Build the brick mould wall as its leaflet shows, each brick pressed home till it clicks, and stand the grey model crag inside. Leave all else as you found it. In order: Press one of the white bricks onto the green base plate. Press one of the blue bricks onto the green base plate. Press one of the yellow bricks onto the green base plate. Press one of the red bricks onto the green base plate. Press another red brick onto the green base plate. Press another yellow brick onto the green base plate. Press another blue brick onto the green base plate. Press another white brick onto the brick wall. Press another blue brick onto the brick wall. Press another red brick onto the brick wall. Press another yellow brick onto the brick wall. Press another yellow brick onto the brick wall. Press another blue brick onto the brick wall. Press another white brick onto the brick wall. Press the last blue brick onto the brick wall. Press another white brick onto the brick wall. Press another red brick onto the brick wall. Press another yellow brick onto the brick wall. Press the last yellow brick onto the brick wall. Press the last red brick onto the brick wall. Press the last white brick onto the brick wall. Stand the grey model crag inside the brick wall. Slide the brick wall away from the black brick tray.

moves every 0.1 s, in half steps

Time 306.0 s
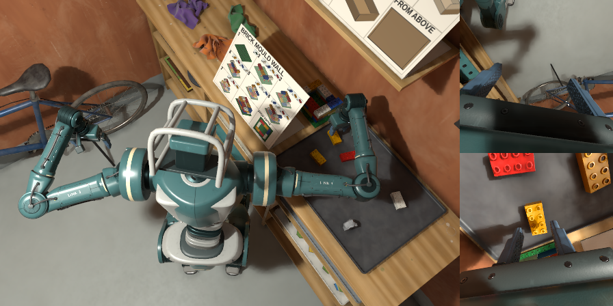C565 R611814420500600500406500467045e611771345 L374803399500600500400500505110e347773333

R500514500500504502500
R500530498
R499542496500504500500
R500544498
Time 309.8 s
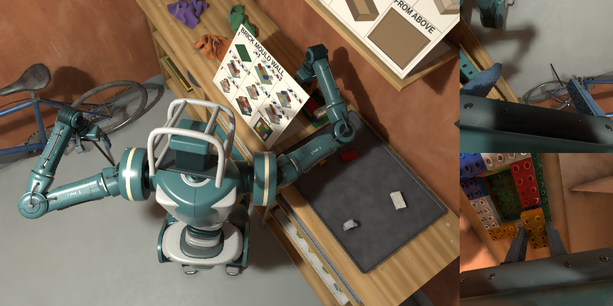C565 R580806466500600500415500448030e599774397 L374803399500600500400500505110e347773333

R500528498
R500526498
R500522498
R500516500
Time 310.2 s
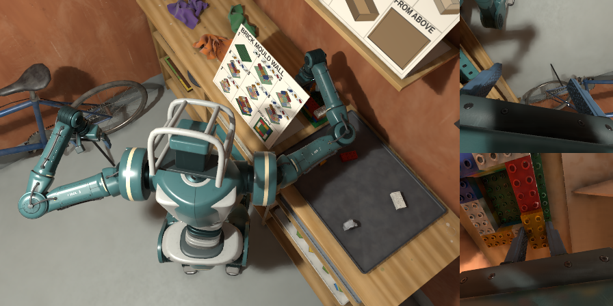C565 R580812466500600500415500448030e600777396 L374803399500600500400500505110e347773333

R500512500
R500508500
hold
R500504500
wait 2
R500512500
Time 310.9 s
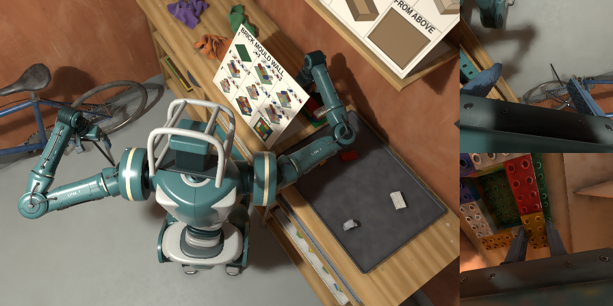C565 R580813466500600500415500448030e600777395 L374803399500600500400500505110e347773333

R500522500
R500530500
R500536500
hold
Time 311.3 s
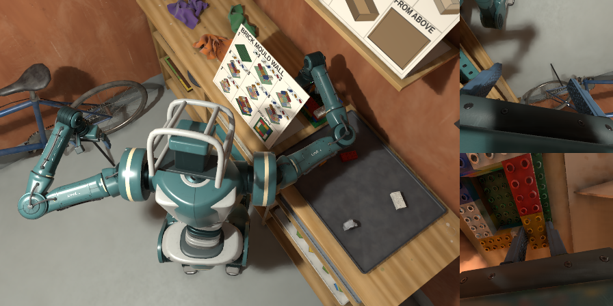C565 R580814466500600501415501448031e601778395 L373803398500600500400500505110e347773333

hold
R500516498
R500504498
R500500500
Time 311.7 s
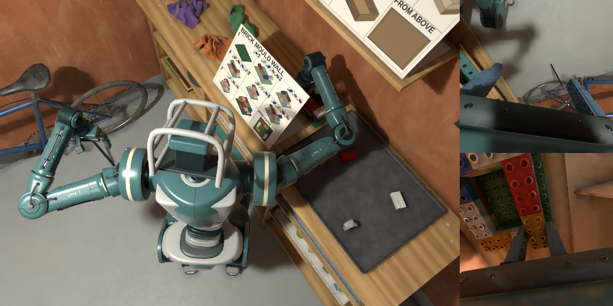C565 R580814466500600501415500448030e601778395 L374803399500600500400500505110e347773333

hold
hold
R500500498498500500515
hold
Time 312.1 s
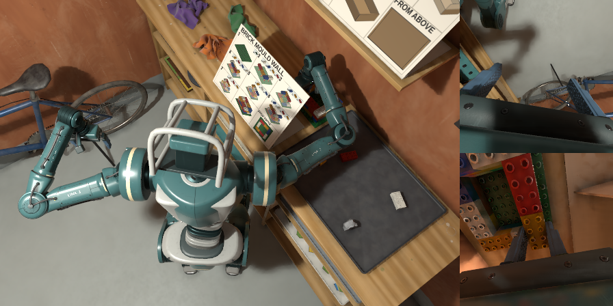C565 R580815466500600500415500448033e601778395 L374802399500600500400500505110e347773333

R500500500
hold
R502484500
R504458497
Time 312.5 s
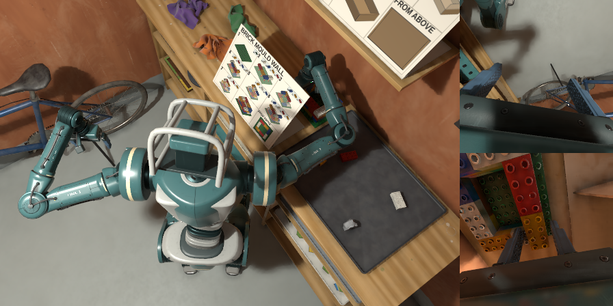C565 R580813466500600500415500448045e600777395 L374802399500600500400500505110e347773333

R517448482
R541462459500498500500
R559482437
R562494426500498500500
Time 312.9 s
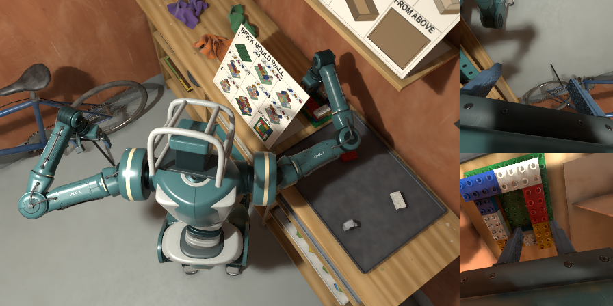C565 R588805458500600500415500447045e604775389 L374803399500600500400500505110e347773333

R557502417500498500500
R549502412500498500500
R538500408500498500500
R527500405498498500500
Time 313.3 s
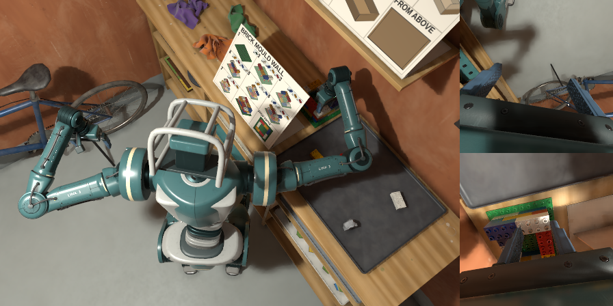C565 R599806440500600501416500446045e611775369 L374802399500600500400500505110e347773333

R515504401498498500500
R504506399
R492510400500498500500e497494396
R480514400e488498400
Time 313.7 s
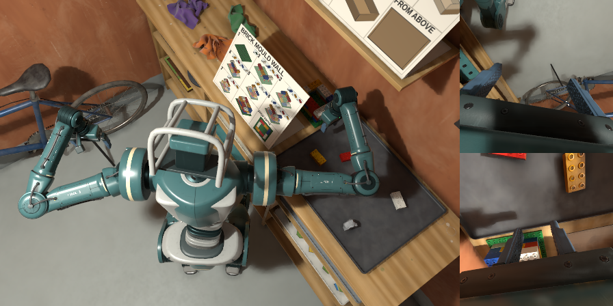C565 R600807418500600500417501445045e611773347 L374803399500600500400500505110e347773333

R471516406498498502500e483502406
R463516408498498500500
R464520422498498500500
R473526446
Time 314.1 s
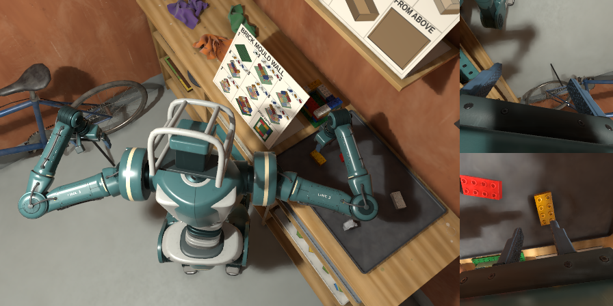C565 R593811400501600500418501443045e607773327 L374802399500600500400500505110e347773333

R484524471498498502500
R494512489
hold
R500500500
hold
